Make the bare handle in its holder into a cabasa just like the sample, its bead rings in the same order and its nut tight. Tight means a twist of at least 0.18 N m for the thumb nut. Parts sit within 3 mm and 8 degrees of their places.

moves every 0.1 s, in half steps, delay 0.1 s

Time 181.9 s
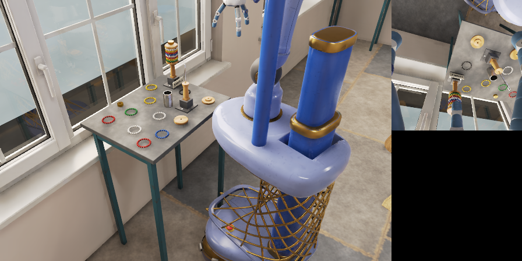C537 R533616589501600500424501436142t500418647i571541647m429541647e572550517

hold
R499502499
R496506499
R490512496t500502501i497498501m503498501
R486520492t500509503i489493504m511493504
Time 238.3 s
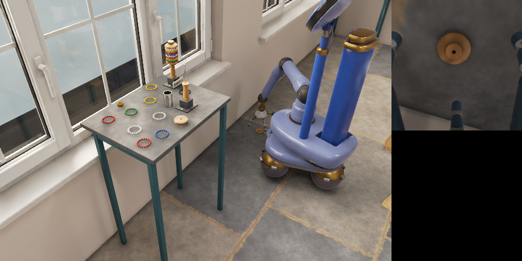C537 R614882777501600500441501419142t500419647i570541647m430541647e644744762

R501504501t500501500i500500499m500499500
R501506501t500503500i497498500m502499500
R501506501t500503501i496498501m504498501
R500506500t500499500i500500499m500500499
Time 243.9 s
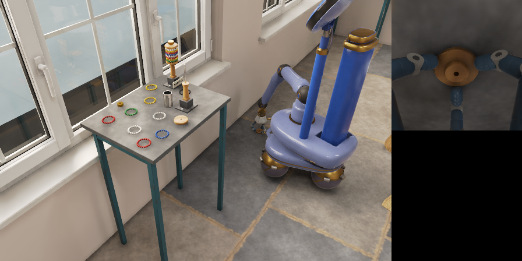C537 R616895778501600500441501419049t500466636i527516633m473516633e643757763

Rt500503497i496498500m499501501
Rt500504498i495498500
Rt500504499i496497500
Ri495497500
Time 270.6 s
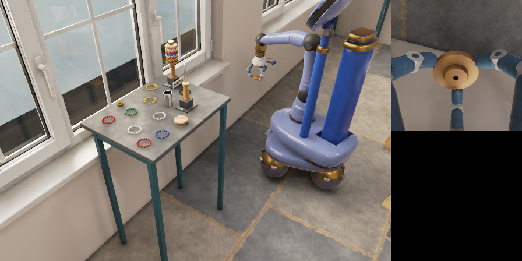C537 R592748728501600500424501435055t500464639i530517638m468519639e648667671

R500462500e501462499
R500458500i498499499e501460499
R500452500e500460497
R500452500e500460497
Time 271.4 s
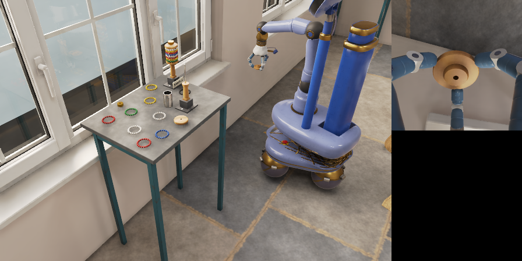C537 R592729728501600500424501435055t500464639i530516638m468519639e648650671

R500460500e500460500
R500458500e501460499
R500460500e500460500
R500458500e500460500
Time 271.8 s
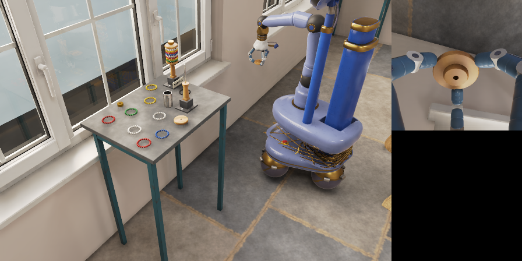C537 R592720728501600500424501435055t500464639i530516638m468519639e648641671

R500458500e500460500
R500462500e500460500
R500462500e500460500
R500462500e501460501
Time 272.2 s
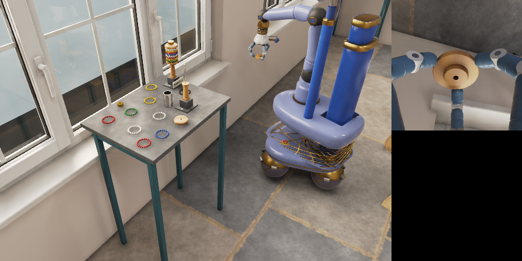C537 R592712728501600500424501435055t500464639i530516638m468519639e648632671

R500462500e501460501
R501458501e500460500
R500456500e500460497
R500458500e500460500
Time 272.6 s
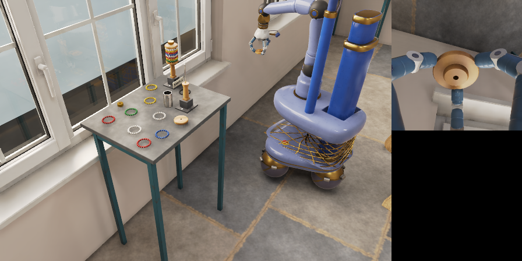C537 R592703728501600500424501435055t500464639i530516638m468519639e648624671

R500460500e500460500
R500462500e500460500
R500462500e500460500
R500462500e500460500
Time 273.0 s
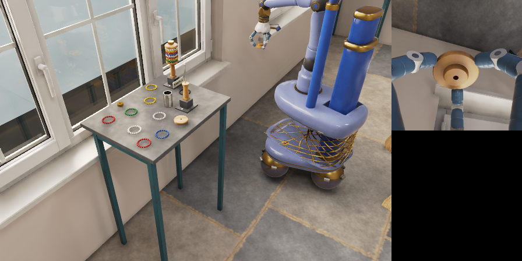C537 R592694728501600500424501435055t500464639i530516638m468519639e648615671

R500458500e500460500
R500458500e500460500
R500460500e500460500
R500460500e500460500
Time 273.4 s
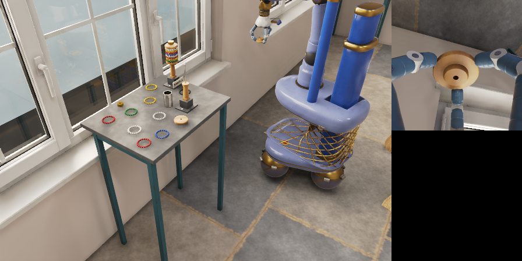C537 R592684728501600500424501435055t500464639i530516638m468519639e648606671

R500460500e500460500
R500460500e500460500
R501460501t500501500i498500500m503499499e500460500
R501460501e500460500
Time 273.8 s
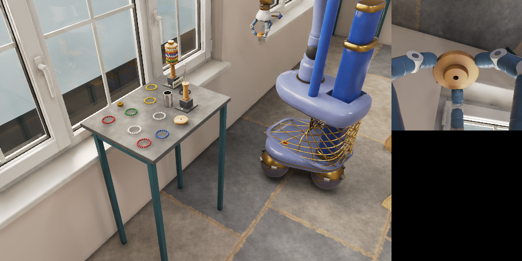C537 R592676728501600500424501435055t500464639i530516638m468519639e648597671

R500460500e500460500
R500460500e500460500
R500460500e500460500
R500460500e500460500
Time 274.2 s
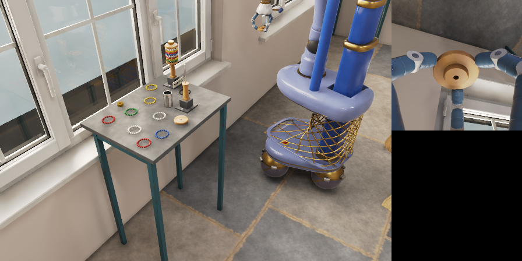C537 R592668728501600500424501435055t500464639i530517639m469519639e648588671

R500460500e500460500
R500460500e500460500
R500460500e500460500
R500462500e501460501
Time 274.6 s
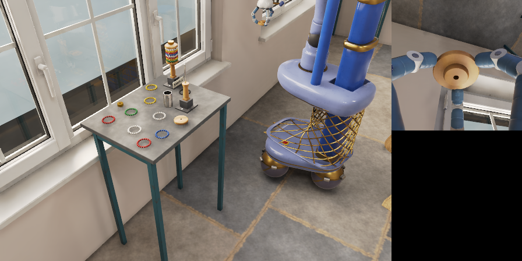C537 R592659728501600500424501435055t500464639i530517639m469519639e648580671

R500466500e501460501
R500474500e500462503
R500480500e500474503
R500488500e500486500
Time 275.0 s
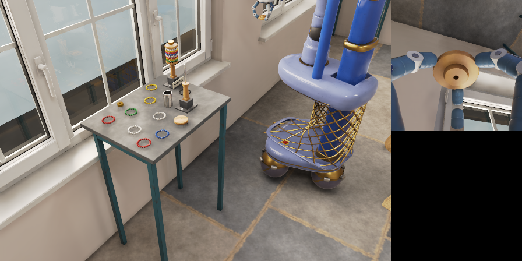C537 R592652728501600500424501436055t500464639i530517639m469519639e648572672

R500494500e501496499
R500496500
hold
hold
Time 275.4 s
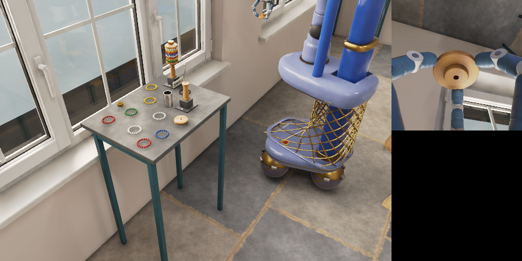C537 R592651728501600500424501435055t500464639i530517639m469519639e648571672

hold
R500492500e500492497
R500478500e500478497
R500464500e501464499
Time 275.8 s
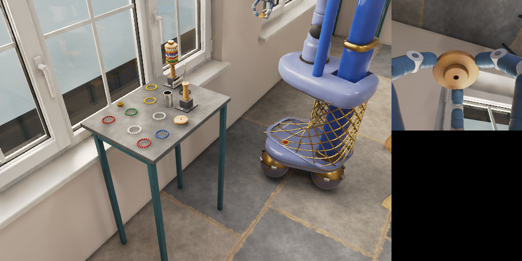C537 R592649728501600500424501435055t500464639i530517639m469519639e648569671

R500452500e500458497
R500446500e500458497
R500452500e501458499
R500458500e501458499
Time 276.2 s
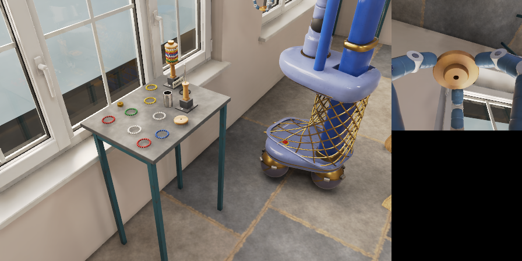C537 R592638728501600500424501435055t500464639i530517639m469519639e648560671

R500458500e500458500
R500458500e500458500
R501466501e500458503
R501480501e501468504
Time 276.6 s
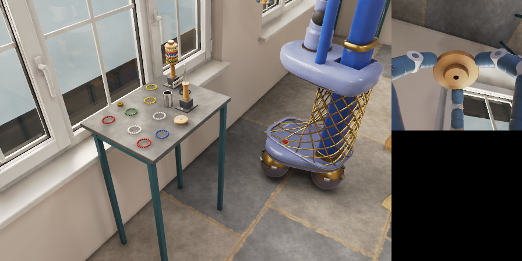C537 R592630728501600500424501435055t500464639i530517639m469519639e648551671

R500494500
hold
hold
hold
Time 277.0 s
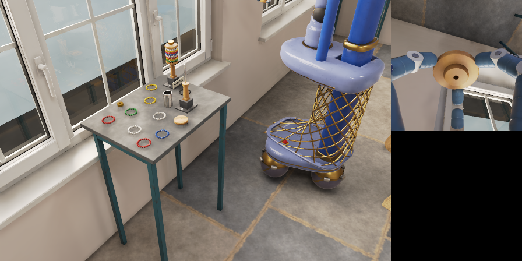C537 R592629728501600500424501435055t500464639i530517639m469519639e648549672

hold
B499501500
B497503500
B494507500
B491511500
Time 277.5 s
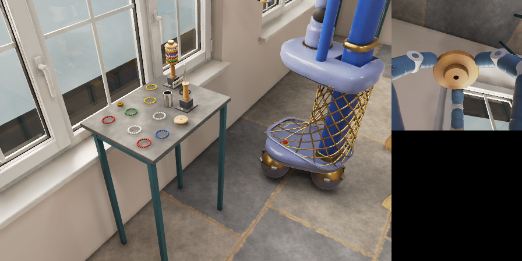C537 R591629726501600500424500435055t500464639i530517639m469519639e648549670

B489514500
B486517500
B483520500
B480523500
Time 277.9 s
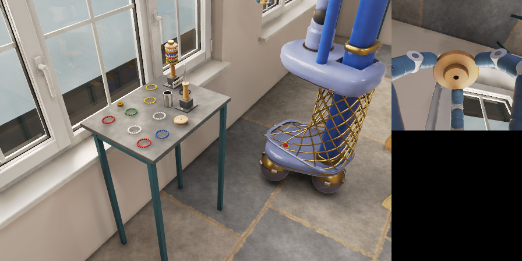C537 R589629715501600500424501435055t500464639i530517639m469519639e646549660

B478525500
B476528499
B474530499
B473532500
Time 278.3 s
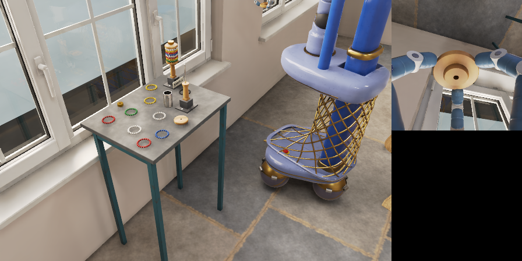C537 R587629701501600500423501436055t500464639i530517639m469519639e644549644

Rm502499500 B472533500
B471534500
B470534500
Rt500502499 B470535500
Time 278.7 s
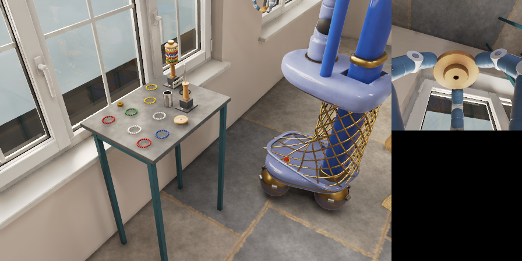C537 R584629679501600500424501436056t500464639i530517639m468520639e640549625

B470535500
B471534500
Rm502498499 B471534500
B472533499
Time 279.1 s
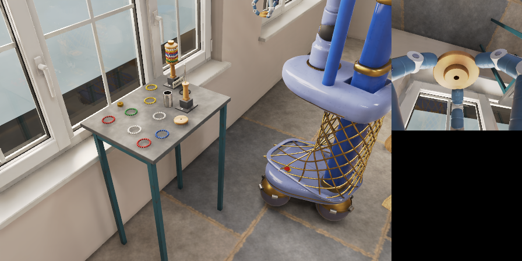C537 R580629660501600500424501436055t500465639i530517639m468520639e637549606

B474531499
Rt500501500i498499499 B476529500
B477527500
B478525500
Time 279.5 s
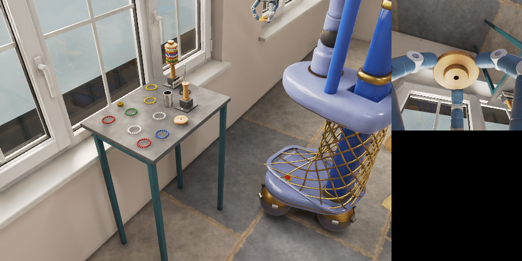C537 R578629645501600500423501436055t500464639i530517638m468519639e634549589

B481522500
B484519500
Rm502499500 B487516500
B489513500
